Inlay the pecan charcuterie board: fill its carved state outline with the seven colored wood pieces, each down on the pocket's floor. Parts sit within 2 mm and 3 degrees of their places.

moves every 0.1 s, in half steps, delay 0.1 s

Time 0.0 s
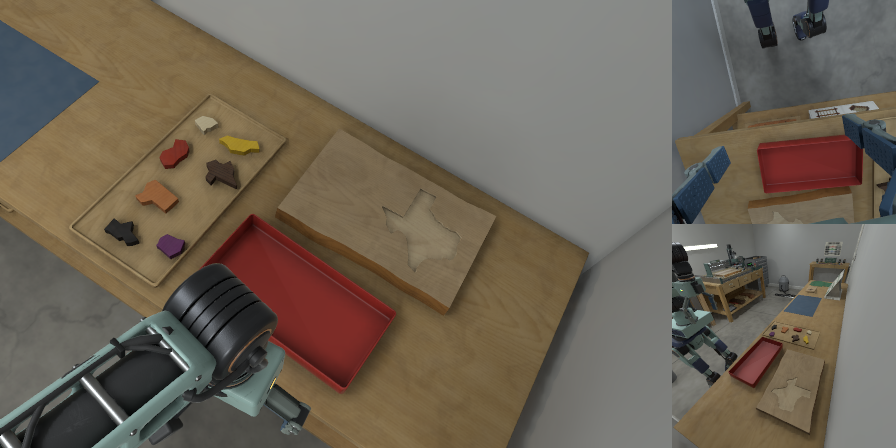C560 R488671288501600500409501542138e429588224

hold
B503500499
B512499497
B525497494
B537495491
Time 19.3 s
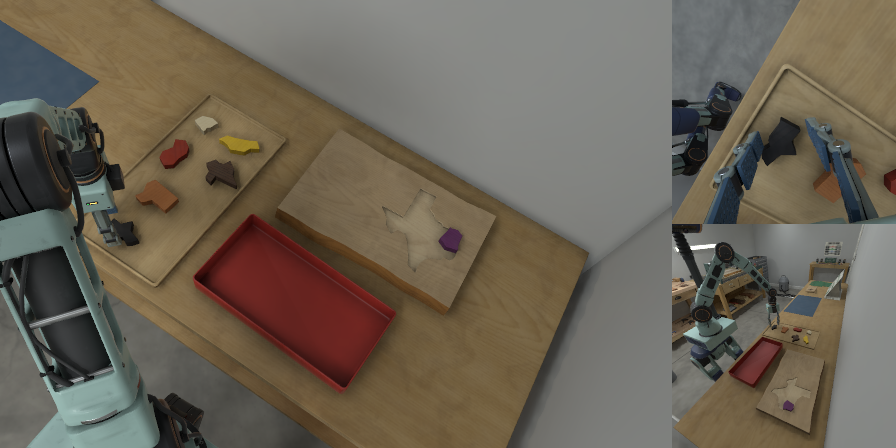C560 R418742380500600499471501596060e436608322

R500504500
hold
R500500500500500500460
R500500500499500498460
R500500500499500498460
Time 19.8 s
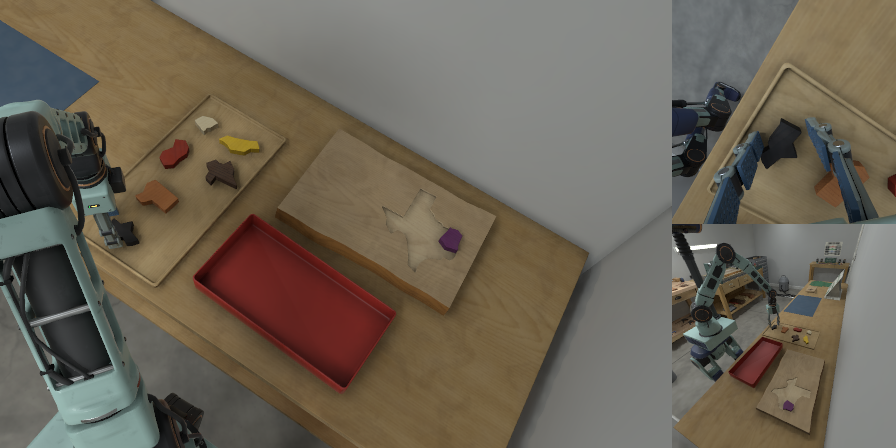C560 R418742380500600499472501596055e436608323

R500500500500500500460
R500500500500500500460
R500500500500500500490
R500500500500500500490
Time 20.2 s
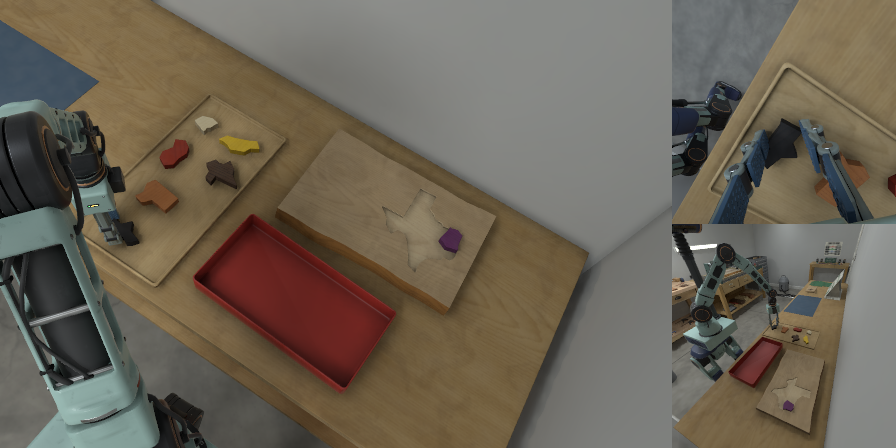C560 R418742380501600499471501596044e436608323

R500500500500500500490
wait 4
R500488500
R500472500
R500458500
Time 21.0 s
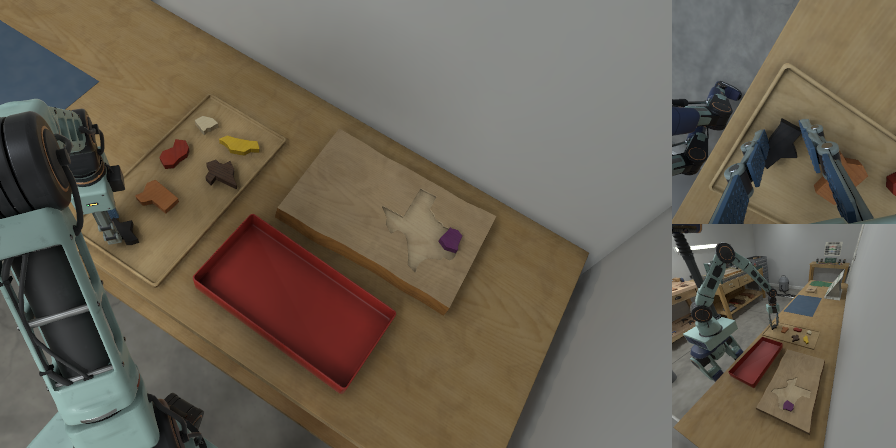C560 R418739380500600499471501596044e436607321

R500456500
R500470500
R500490500
hold
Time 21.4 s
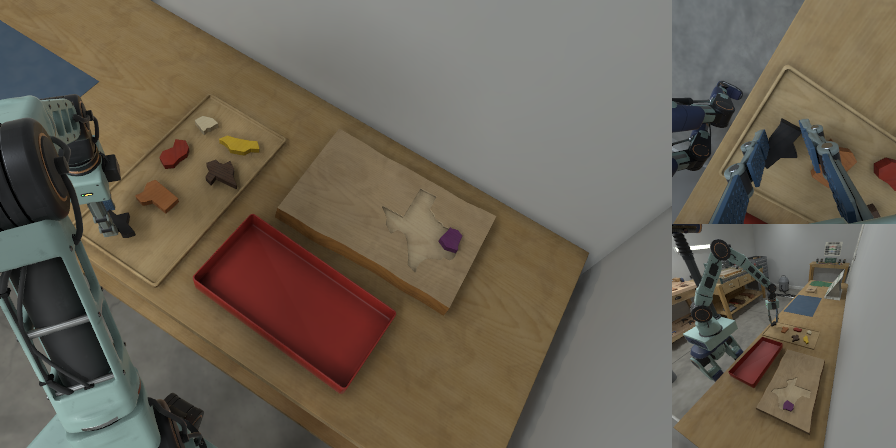C560 R418733380501600499471501596044e438604318

hold
R523488501500498500500
R549476499500496500500
R578474498501492502500
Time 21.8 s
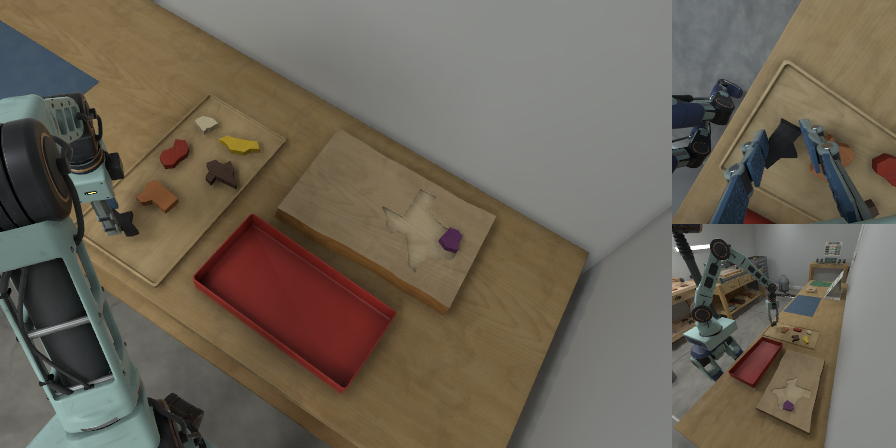C560 R423730380501600499470501595044e441602316

R596478496500490500500
R606484496499490498500
R606488496499490498500
R608490495499490498500
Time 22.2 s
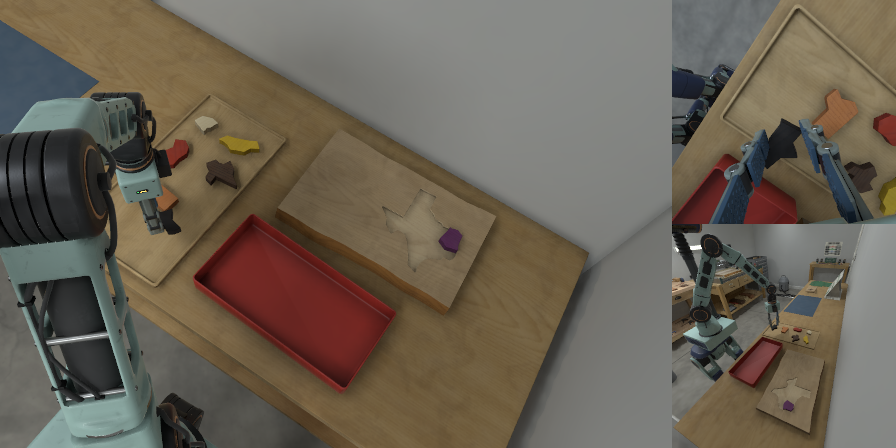C560 R446727379500600499463501593044e451599313

R609490497500490500500
R611492496500490500500
R609494497499492498500
R608496498499492498500
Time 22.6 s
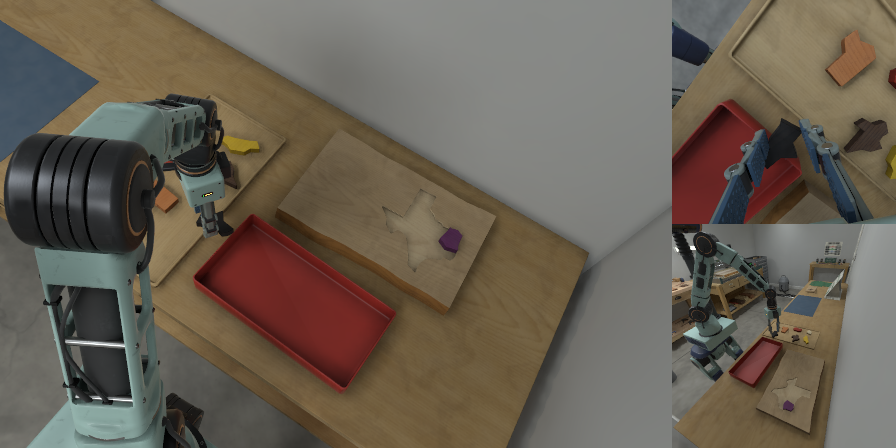C560 R470725378500600499456501590044e460598312

R610496498500490497500
R612498497502490499500
R608498498500490500500
R605498497499490498500
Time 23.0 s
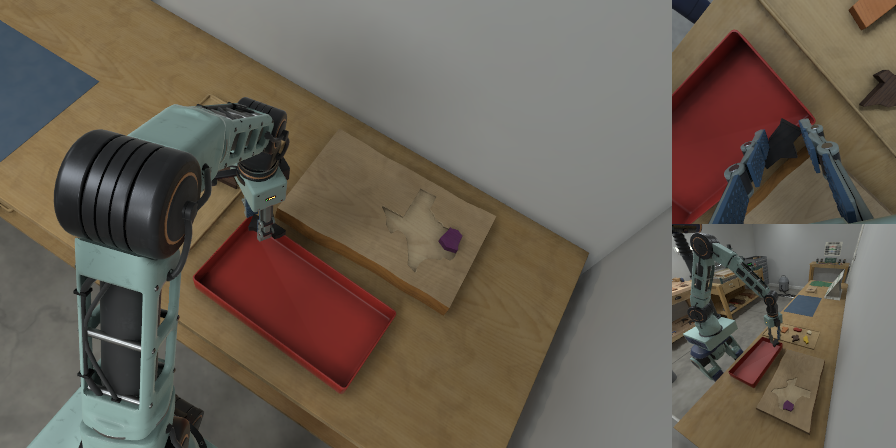C560 R494724377500600499449501586044e470599314

R609498497500490497500
R609500497502490499500
R608502498500490500500
R608502498499492498500
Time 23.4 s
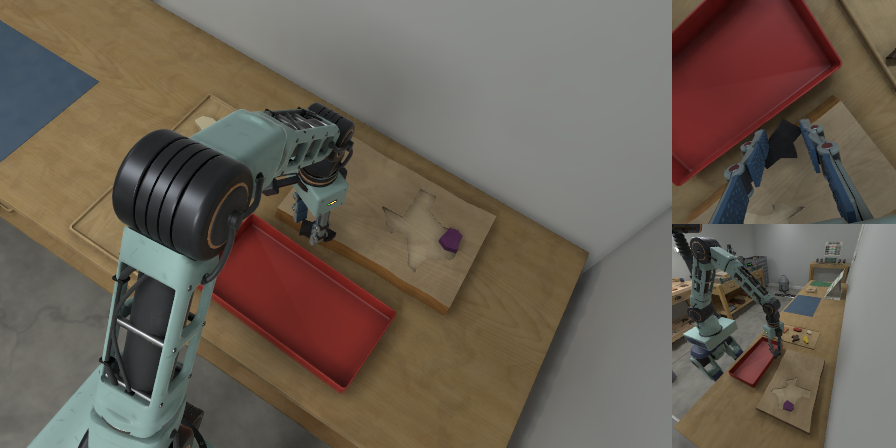C560 R519724377500600499442501582044e480603317

R608502498500492497500
R606504496502490499500
R609506497502490499500
R608508495500490500500
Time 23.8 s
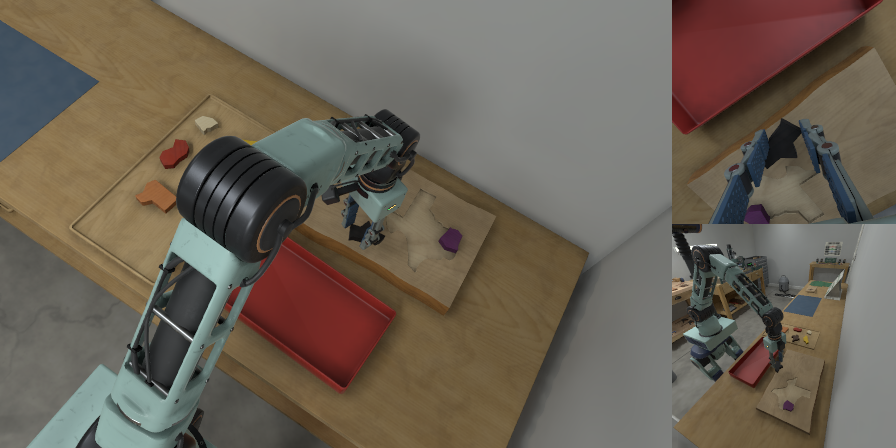C560 R542725376500600499437501577044e492609320

R608510495500490497500
R606512496500490497500
R599514497502490499500
R583516498502492499500
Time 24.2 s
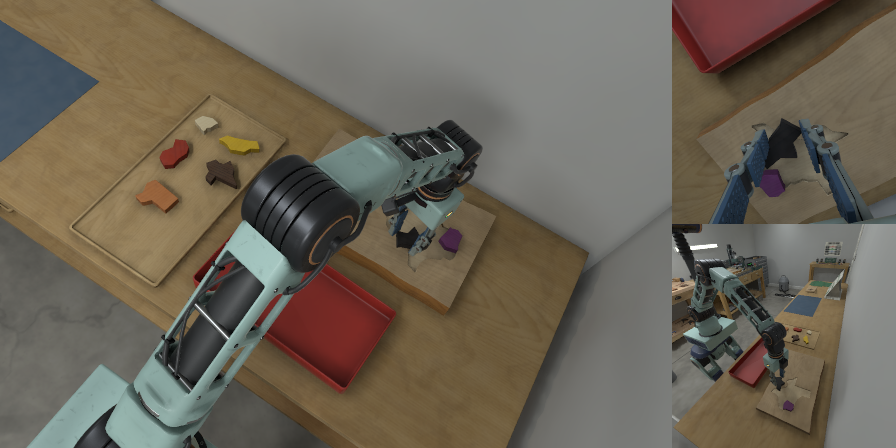C560 R566727375500600499431501572044e506620322

R566518499500494497500
R544518500500494497500
R527518500
R513510501
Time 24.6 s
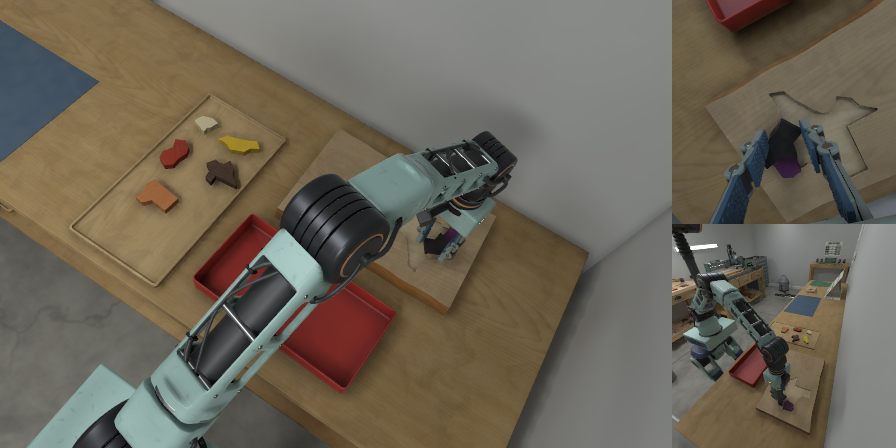C560 R576732375501600499428501569044e513628323

hold
hold
hold
R497504500500498500500
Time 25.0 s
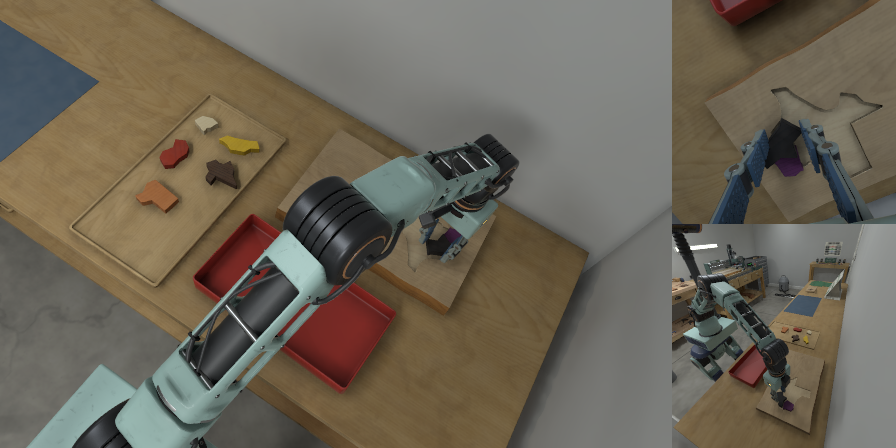C560 R577732375501600499428501569044e513628323

R497508500
R499510498
R500514500
R501514502
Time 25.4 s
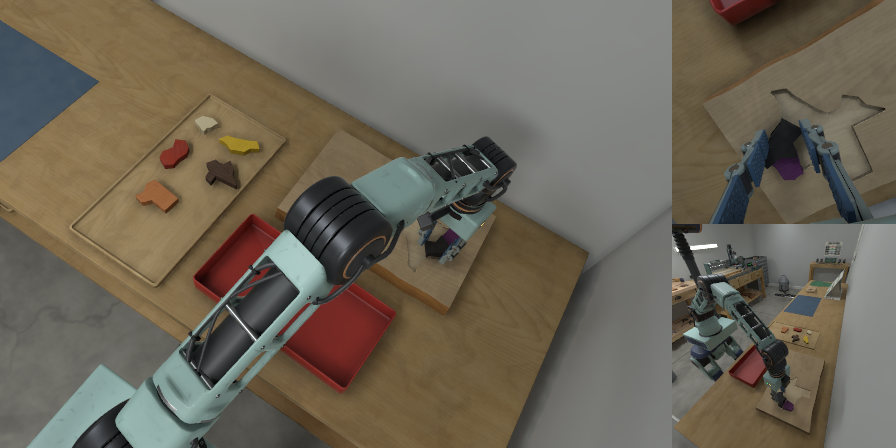C560 R577734375501600499427501569044e514629324

R502510503
R502504503
hold
hold
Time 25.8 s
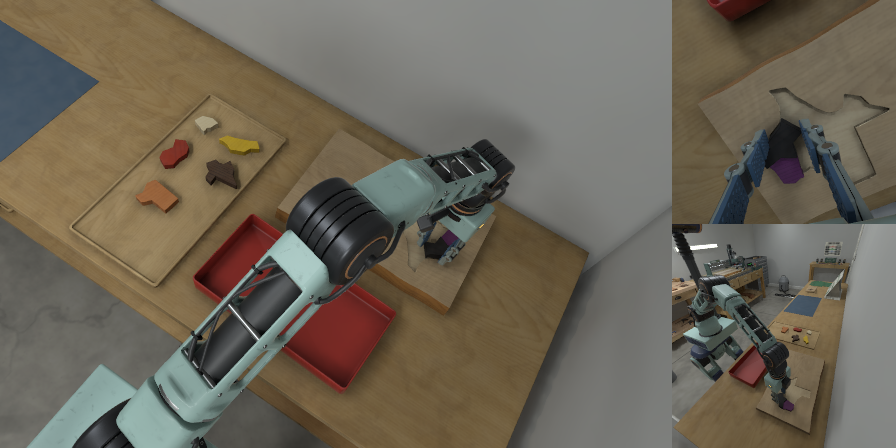C560 R577736375501600499427501569044e514630324

R499504498
R499508498
R500508500
R500506500
R500506500
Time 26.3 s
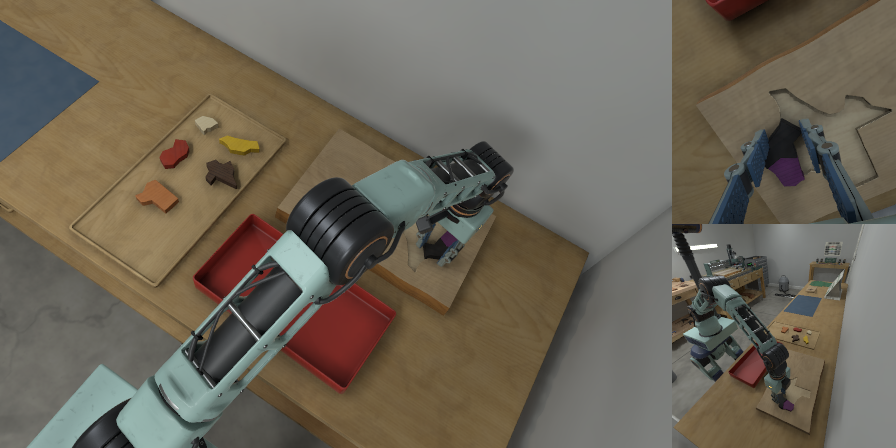C560 R577737375501600499427501569044e514630324

R500506500
hold
hold
R500504500500502500515
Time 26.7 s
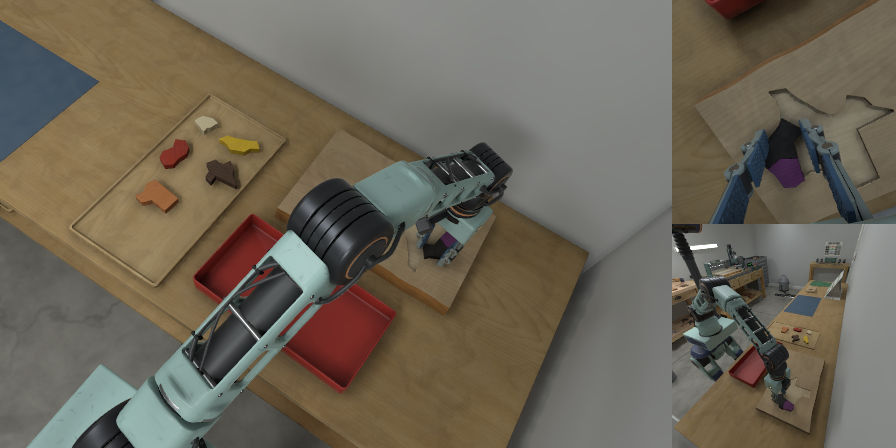C560 R577737375501600499427501569044e515630324

R500504500500502500507
hold
R500500500
hold
hold
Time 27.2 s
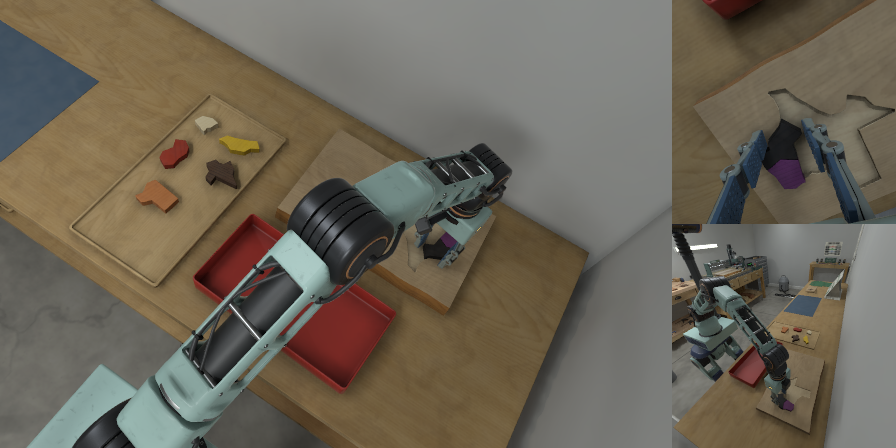C560 R577738375501600499428501569051e515630325

R500480500
R494460505
R468456521
R438464538500500497500
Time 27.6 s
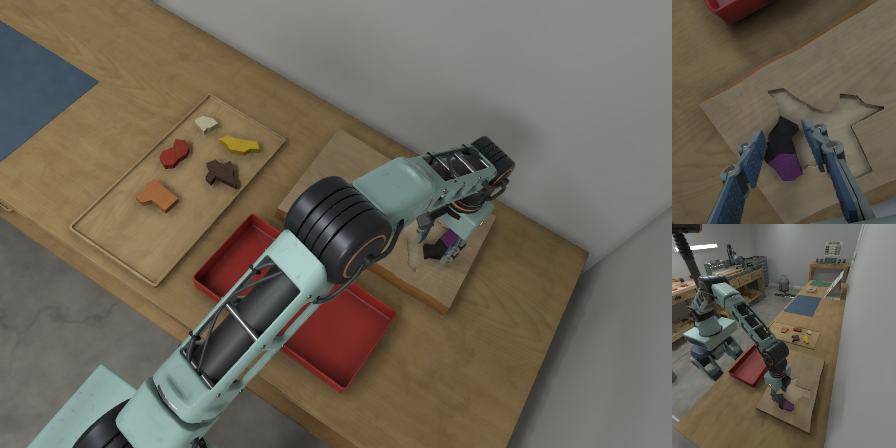C560 R574731377501600500428501569051e512627324

R417474549500502497500e441466518
R410478553503502498500
R410484556
R408488557502502499500
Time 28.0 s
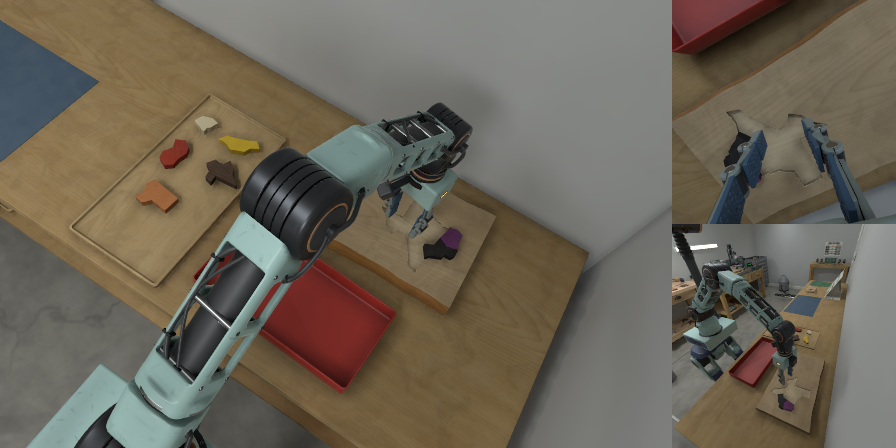C560 R555726388504600501429502570051e499620328

R404492558502502499500
R404494555502502499500
R407496556503502498500
R405496560503502498500
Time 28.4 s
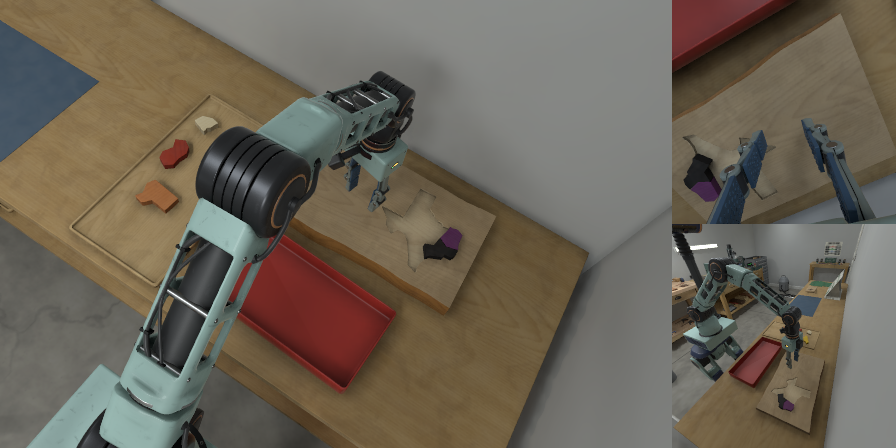C560 R534725401506600503430502571051e488617332

R407498559
R409500559502502499500
R408502557503502498500
R405502557
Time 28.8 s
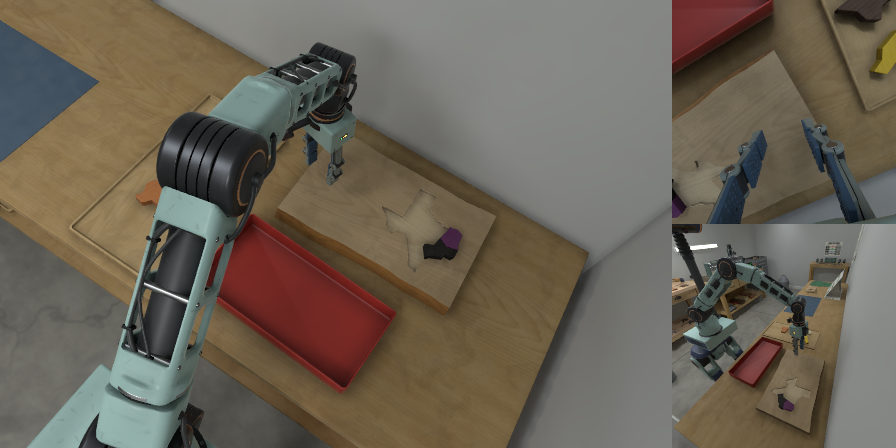C560 R513725414507600504431502572051e477619337

R403502557503502498500
R405502557503502498500
R403504557503502498500
R404506558
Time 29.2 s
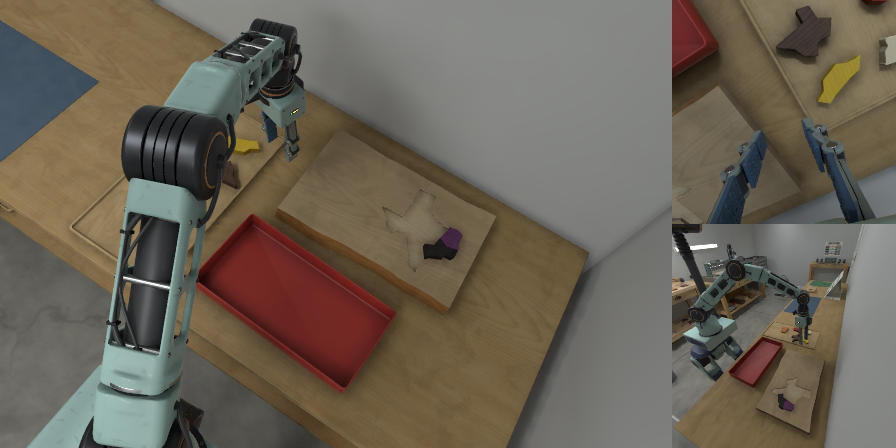C560 R492725427510599506432502574051e467624343

R407508559503502498500
R407510559
R407514556504500499500
R409518555504500499500
